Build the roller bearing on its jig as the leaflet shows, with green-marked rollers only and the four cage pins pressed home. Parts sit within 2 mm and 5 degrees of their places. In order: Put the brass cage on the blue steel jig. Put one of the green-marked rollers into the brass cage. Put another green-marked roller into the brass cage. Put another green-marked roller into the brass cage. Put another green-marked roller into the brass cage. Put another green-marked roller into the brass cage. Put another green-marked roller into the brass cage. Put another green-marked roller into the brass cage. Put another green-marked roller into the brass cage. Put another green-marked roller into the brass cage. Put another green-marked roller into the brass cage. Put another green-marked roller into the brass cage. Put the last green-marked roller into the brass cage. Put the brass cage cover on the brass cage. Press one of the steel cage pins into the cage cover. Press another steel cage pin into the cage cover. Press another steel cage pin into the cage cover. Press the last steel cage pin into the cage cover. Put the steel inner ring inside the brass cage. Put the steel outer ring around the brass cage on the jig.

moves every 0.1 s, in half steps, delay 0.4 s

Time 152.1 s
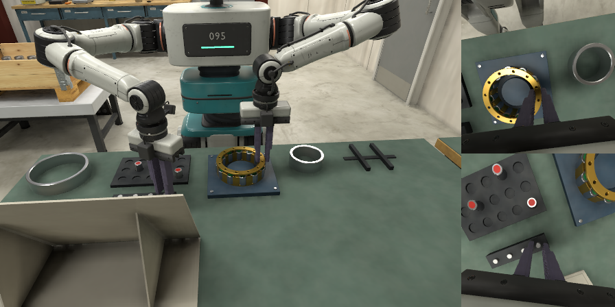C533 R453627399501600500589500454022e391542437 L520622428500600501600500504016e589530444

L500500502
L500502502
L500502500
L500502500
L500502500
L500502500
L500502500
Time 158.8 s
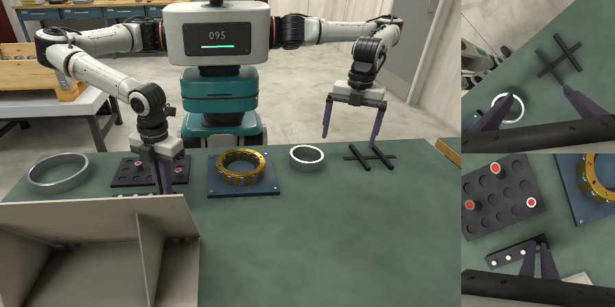C533 R453626399501600500589500454012e391542437 L585616442500600500589500454122e626550505

R572484537e548480483
R578494539
R578494541
R578494543
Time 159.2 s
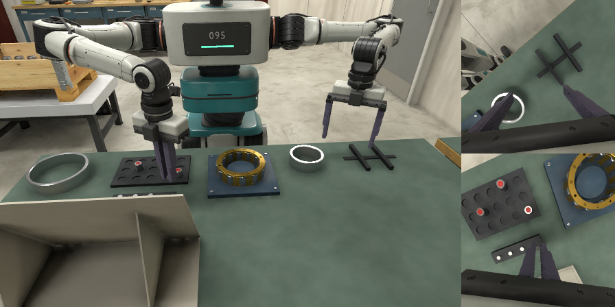C533 R461615403500600500589500454012e394536436 L585616442500600500589500454122e626550505

R578494543
R578496541
R578496539
R578496539
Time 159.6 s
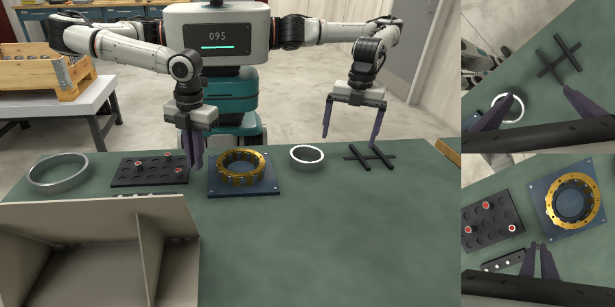C533 R478613412500600500589500454012e407534432 L585616442500600500589500454122e626550505

R578496539
R580496541
R578494541e574492505
R570496537500500500500
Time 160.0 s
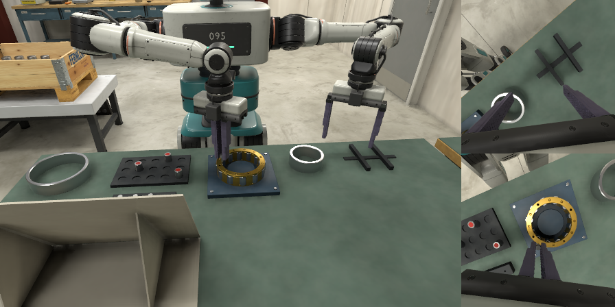C533 R496612420500600500589500454012e422533429 L585616442500600500589500454122e626550505

R560498531 L500500500
R542504522
R526512512
R514520506
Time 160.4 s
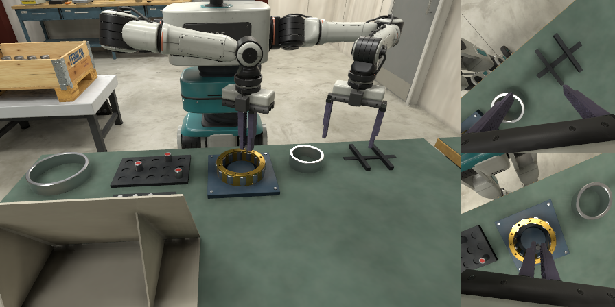C533 R512611429499600500589501454012e439532430 L585615442500600500589500454122e626550505

R506522502
R500520500
R498518500
hold
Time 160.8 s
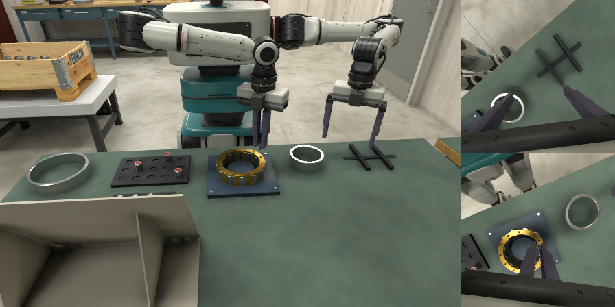C533 R519614432500600500589500454012e446534431 L585616442500600500589500454122e626550505

R500502500
hold
hold
R502502500
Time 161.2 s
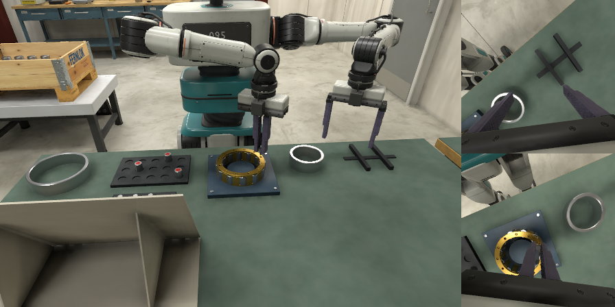C533 R519617433500600500589500454012e446535431 L585615442500600500589500454122e626550505

R502504500
R502506500
R502506500
R500508500
R500508500
R500508500
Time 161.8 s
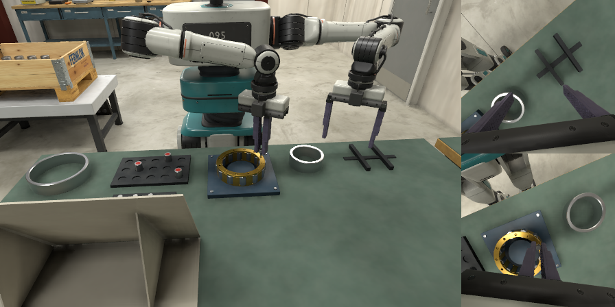C533 R520618432500600500589500454012e446536431 L585616442500600500589500454122e626550505

R500508498
R500510498
R500512498
R500510498
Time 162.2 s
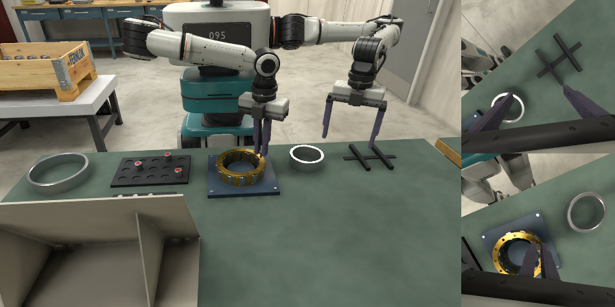C533 R520620433500600501589500454012e446537430 L585615442500600500589500454122e626550505

R500510498
hold
R500510498
hold
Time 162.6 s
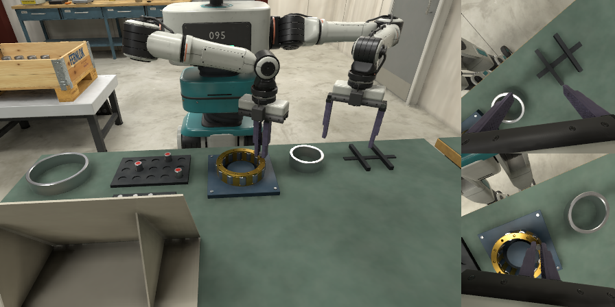C533 R520621433500600501589500454012e447538430 L585615442500600500589500454122e626550505

hold
R500510500
R500512500
R500514500
R500516500
hold
R500512500
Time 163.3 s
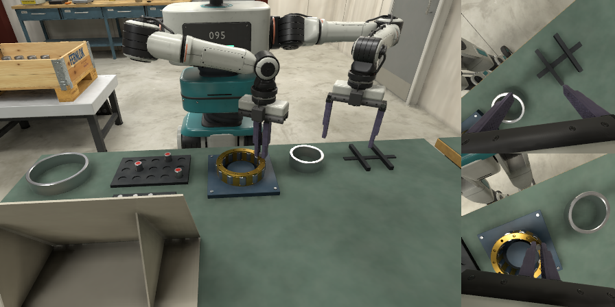C533 R520621433500600500589500454012e447538430 L585615442500600500589500454122e626550505

hold
hold
R500512498
R500514498
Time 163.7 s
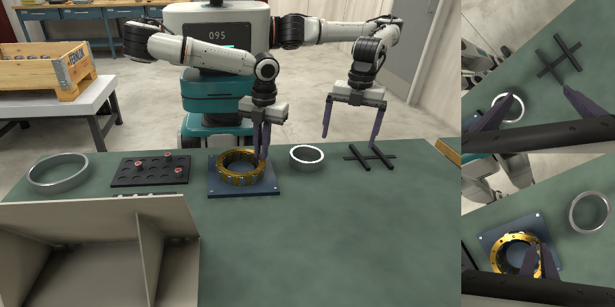C533 R520622433500600500589500454012e447538430 L585615442500600500589500454122e626550505

hold
R500516498
hold
hold
R500512498
R500508498
R500504498
R500502498
R500500498
R500498498
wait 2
R500498498500500500515
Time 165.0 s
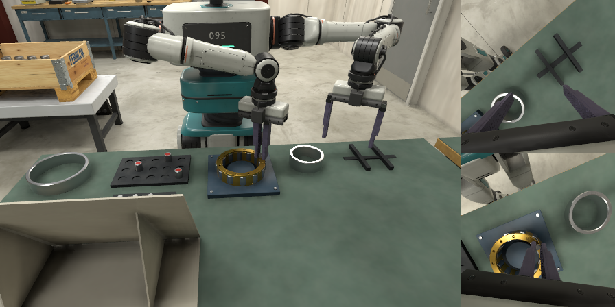C533 R520622433500600501589500454012e447538430 L585615442500600500589500454122e626550505

R500498498500500500510
hold
hold
hold
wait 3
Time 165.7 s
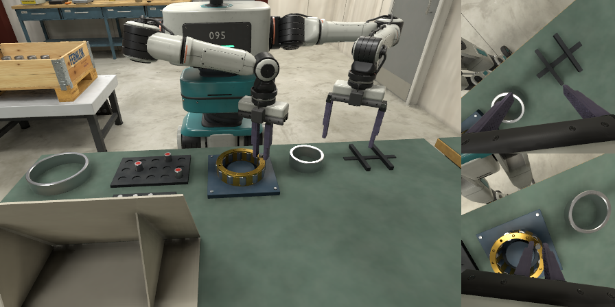C533 R520622432500600500589500454022e446538430 L585615442500600500589500454122e626550505

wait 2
R500496502
R500488502
R494472498
R486456494
R466462484
R438484471
R420498463
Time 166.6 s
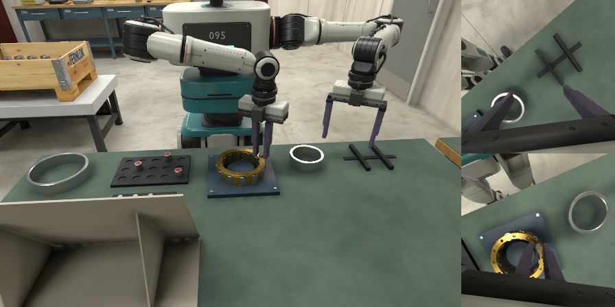C533 R519620433500600500589500454022e446537430 L585616442500600500589500454122e626550505

R414504459
R414504459e420496501
R414504461
R414504463
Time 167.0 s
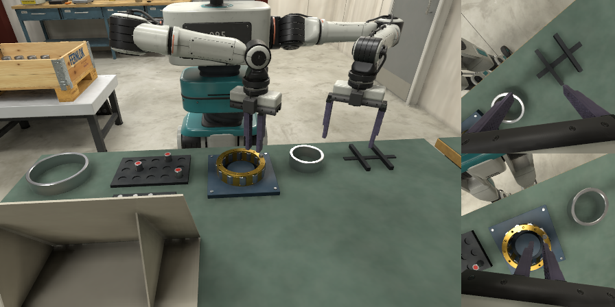C533 R509614428500600500589500454022e433534429 L585616442500600500589500454122e626550505

R414502461
R414504461
R414504461
R414504461
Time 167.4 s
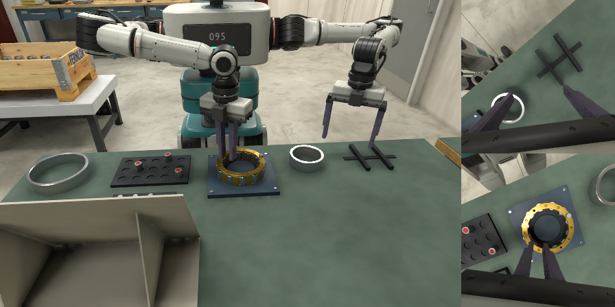C533 R490615419501600500589500454022e415534430 L585616442500600500589500454122e626551505

R414504461e440500523
R416502461
R416500459
R424504463
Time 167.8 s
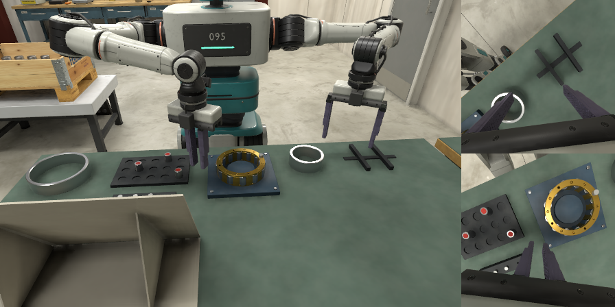C533 R471616411501600501589500454022e399535434 L585615442500600500589500454122e626551505

R438510471
R456516480
R474524488
R488532494
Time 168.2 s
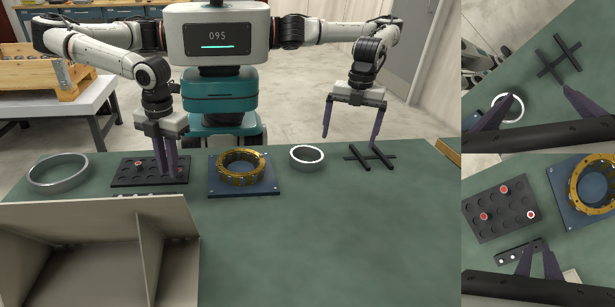C533 R452616402500600501589500454022e387537440 L585616442500600500589500454122e626550505

R494536498
R498532500
R500526500
R500518500
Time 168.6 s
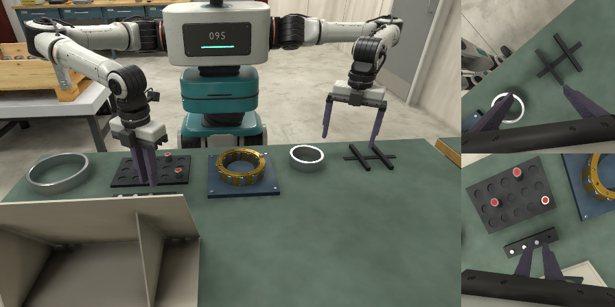C533 R444620398500600501589500454022e384540441 L585615442500600500589500454122e626550505

hold
hold
hold
R500502500
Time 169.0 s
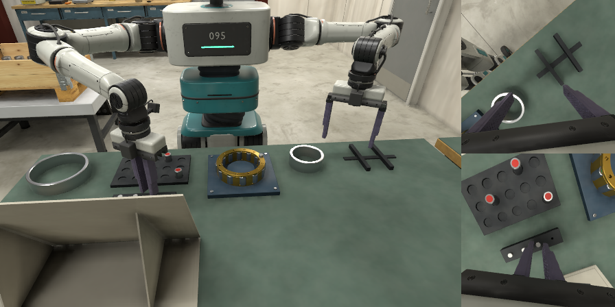C533 R443627398500600501589500454022e384542441 L585615442500600500589500454122e626550505

R500506500
R500510500
R500512500
R500512500
R500508500
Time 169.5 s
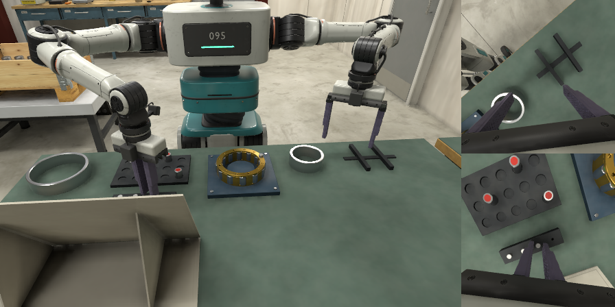C533 R443628398500600501589500454022e384543441 L585615442500600500589500454122e626550505

hold
hold
R500500500500500500478
hold
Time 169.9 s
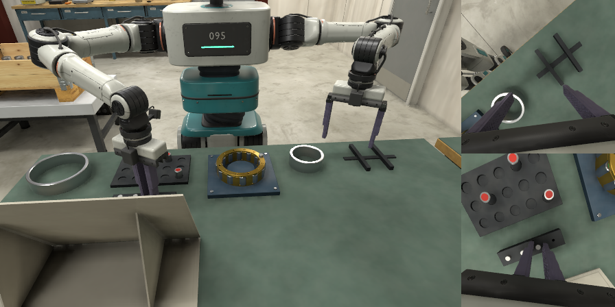C533 R443630398500600501589500454022e385544440 L585616442500600500589500454122e626550505

hold
hold
hold
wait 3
R500492500
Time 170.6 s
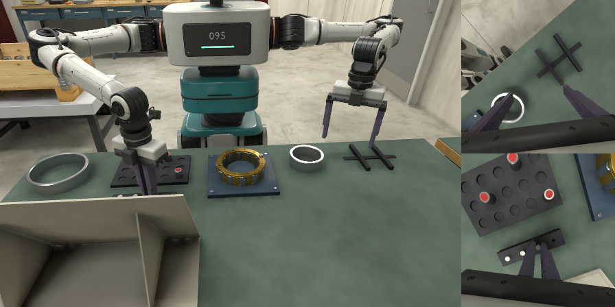C533 R443630398500600501589500454012e385544440 L585616442500600500589500454122e626550505

R500480500e498484502
R500460500 Le500502498
R504446504e498472506
R520442516
R540444530
R558464547
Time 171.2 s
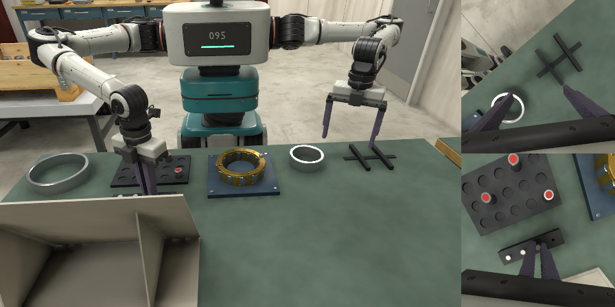C533 R443627398500600500589500454012e384541441 L585615441500600500589500454122e626550505

R569484555
R571496559
R571496561
R573494559e546484480
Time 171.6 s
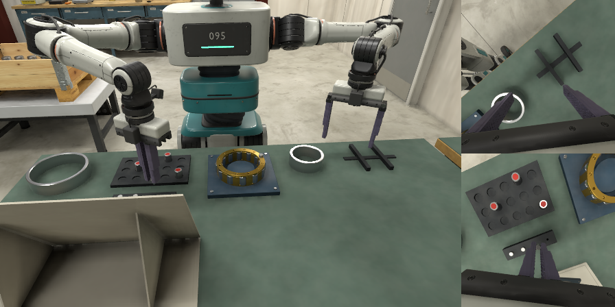C533 R450615403500600500589500454012e387535440 L585615442500600500589500454122e626550505

R573494559
R573496559
R573496561
R571494559
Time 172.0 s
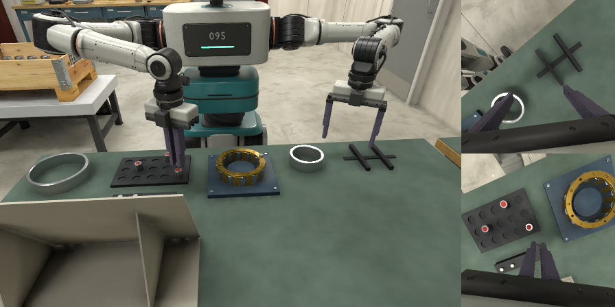C533 R466614416500600500589500454012e396532436 L585615442500600500589500454122e626550505

R571494557
R567494555
R559498549e562488497
R546504536
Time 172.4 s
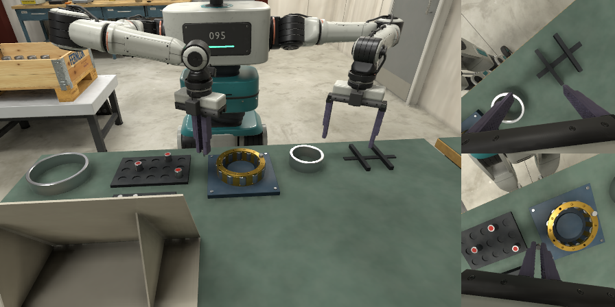C533 R482612429499600500589501454012e411530431 L585616442500600500589500454122e626550505

R530510524
R516518512
R506524504
R502522502
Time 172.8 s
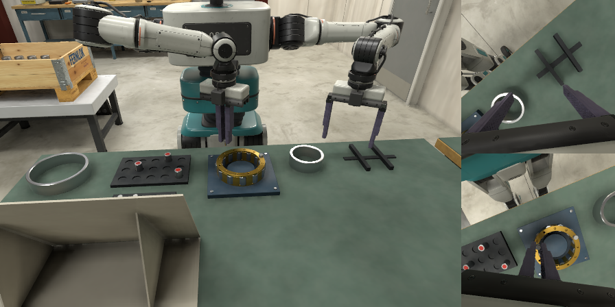C533 R496612440499600500589501454012e425528430 L585616442500600500589500454122e626550505

R500518500
R498510500
hold
hold
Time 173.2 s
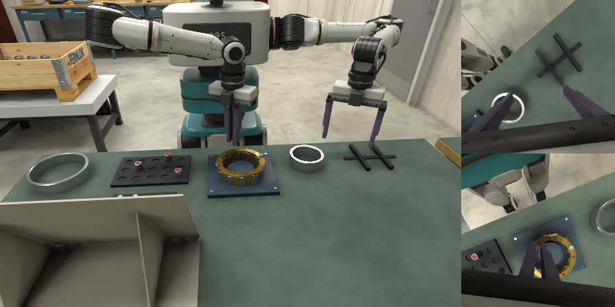C533 R499616443500600501589500454012e428531429 L585615442500600500589500454122e626550505

hold
R502502498
R504504498
R502506500
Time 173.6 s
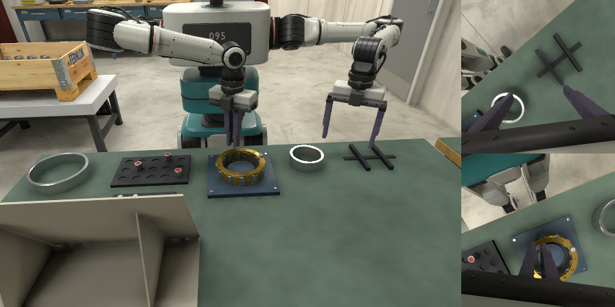C533 R499618443500600501589500454012e428531429 L585616442500600500589500454122e626550505

R500506500
R500506500
R500506500
R500510500
R500514500
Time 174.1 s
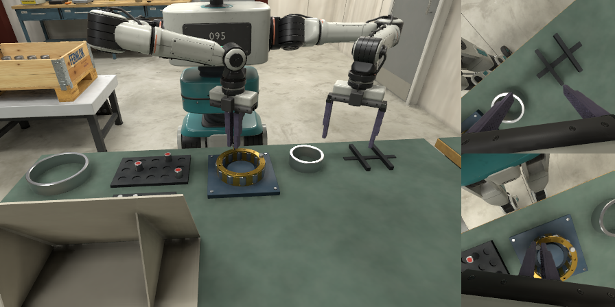C533 R500619443500600501589500454012e428532429 L585616442500600500589500454122e626550505

R500518500
R500516498
R500514500
R500514500
R500516500
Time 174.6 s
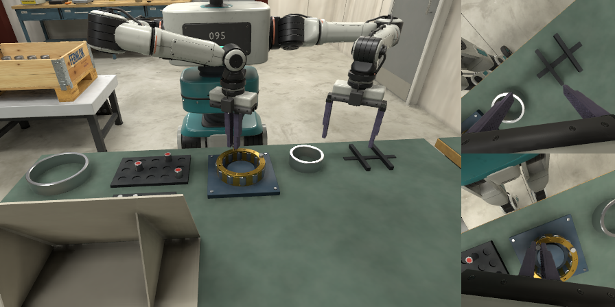C533 R499620443500600501589500454012e429533429 L585616442500600500589500454122e626550505

R500518500
R500516500
hold
R502514498
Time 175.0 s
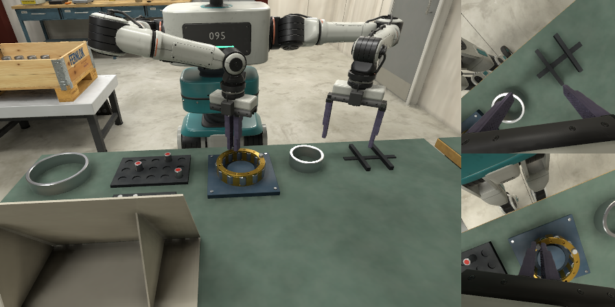C533 R499622443500600500589500454012e429534429 L585615442500600500589500454122e626550505

hold
hold
R502510498
R502508498
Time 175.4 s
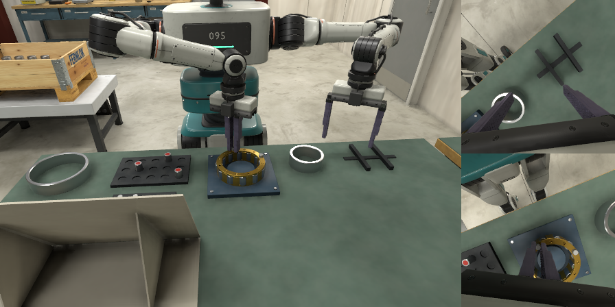C533 R499622443500600500589500454012e429534429 L585615442500600500589500454122e626550505

R502504498
R502500498
hold
R502498498
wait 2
R502498498500500498514
R502498498500500498510
hold
R502498498498500500500
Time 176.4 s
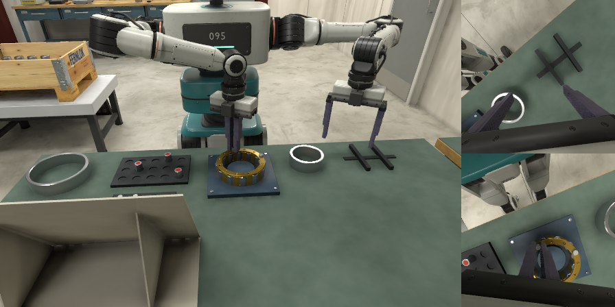C533 R499622443500600501589501454012e429534429 L585615442500600500589500454122e626550505

hold
hold
hold
hold
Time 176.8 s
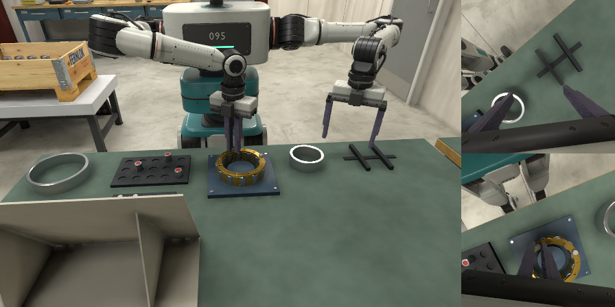C533 R500622442500600500589500454024e429534429 L585615442500600500589500454122e626550505

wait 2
R500496500
R500488502
R496474498
R490458492
R470462480
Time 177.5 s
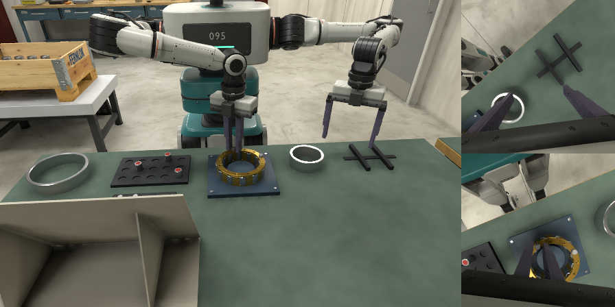C533 R500622442500600500589500454022e429534429 L585615442500600500589500454122e626550505

R444482461
R429498451
R425502449
R425504447e426502515
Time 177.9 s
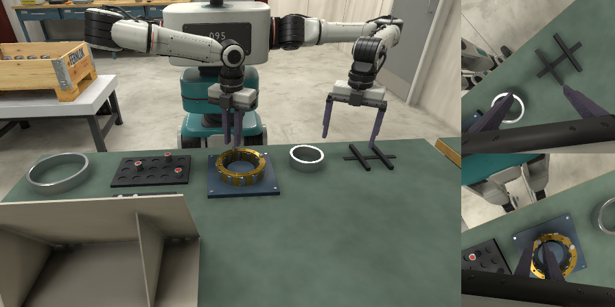C533 R495614439500600500589500454022e424530430 L585616442500600500589500454122e626550505

R427506447
R427506447
R425504449
R423504449
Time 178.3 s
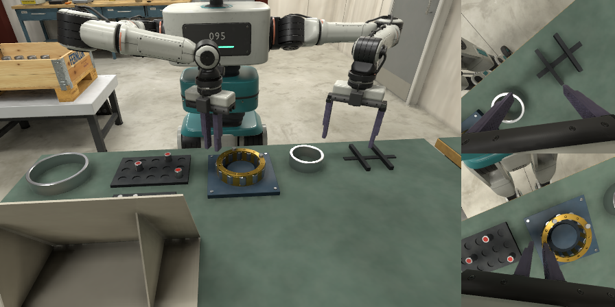C533 R480614429501600500589500454022e406531432 L585615442500600500589500454122e626550505

R425504449
R425502449
R425502447
R427502447e466504524
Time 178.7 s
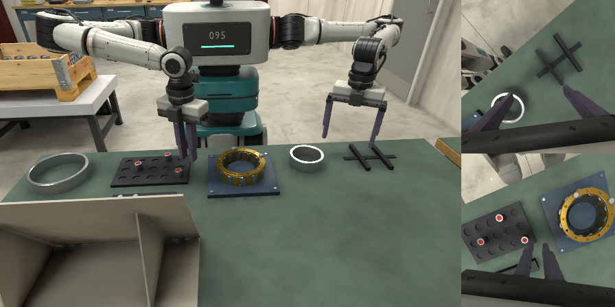C533 R463615418501600500589500454022e392534438 L585616442500600500589500454122e626550505

R427502449
R434504455
R448512463
R464518474
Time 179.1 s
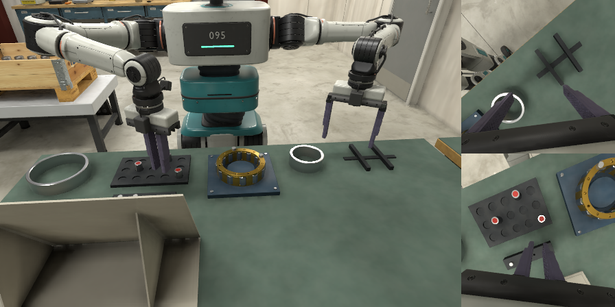C533 R446616407501600501589500454022e382536443 L585616442500600500589500454122e626550505

R478526484
R490532492
R498534498
R502530500
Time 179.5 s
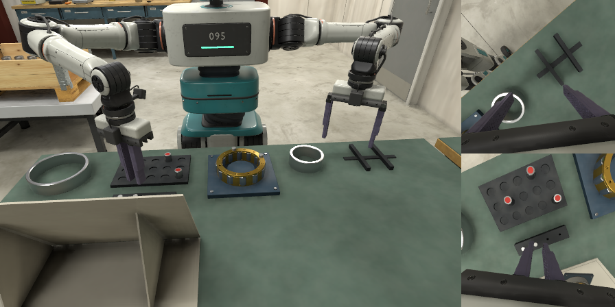C533 R434619398500600500589500454022e378538446 L585615442500600500589500454122e626550505

R502524500
R500516500
hold
hold
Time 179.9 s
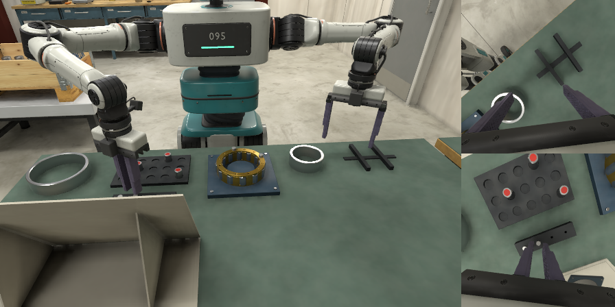C533 R433625398500600500589500454022e378541446 L585615442500600500589500454122e626550505

hold
R500502500
R500506500
R500510500
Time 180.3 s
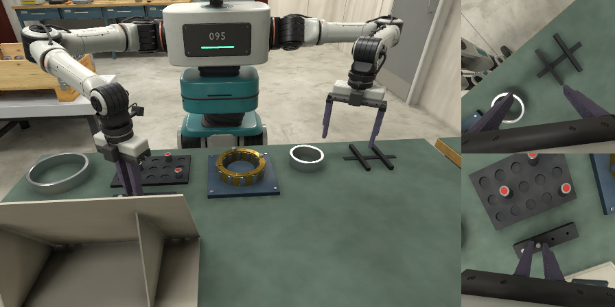C533 R433627398500600500589500454022e378542445 L585616442500600500589500454122e626550505

R500512500
R500512502
R500508502
Re502494498
R500502500 Le500500498
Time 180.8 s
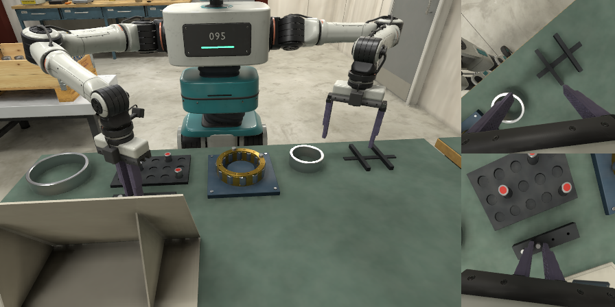C533 R433629398500600500589500454022e378543445 L585616442500600500589500454122e626550505

hold
R500500500500500500478
hold
hold
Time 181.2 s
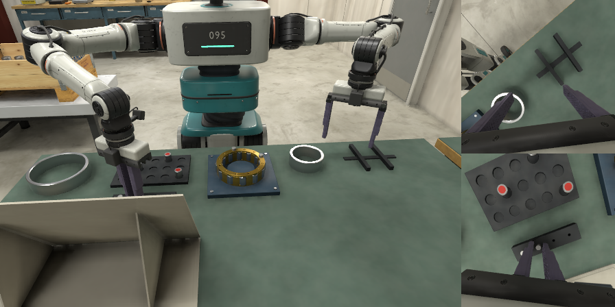C533 R433631398500600500589500454022e379543445 L585616442500600500589500454122e626550505

hold
hold
hold
hold
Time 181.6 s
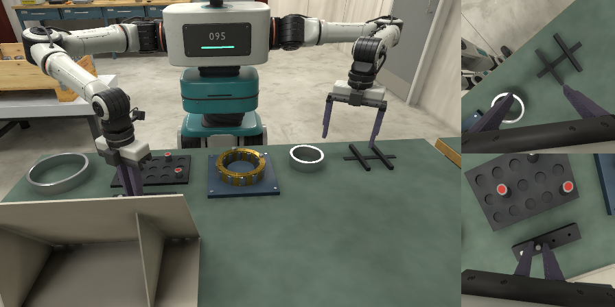C533 R433630398500600500589500454012e378543445 L585615442500600500589500454122e626550505

hold
R500492500
R500482500
R500464500
R504448500e500472504
R522440504
R544442508
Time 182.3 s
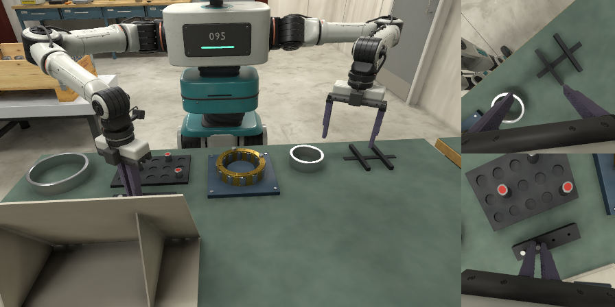C533 R433629398500600500589500454012e378543445 L585616442500600500589500454122e626550505

R568462513
R582484515
R588494517
R588496519e558490469
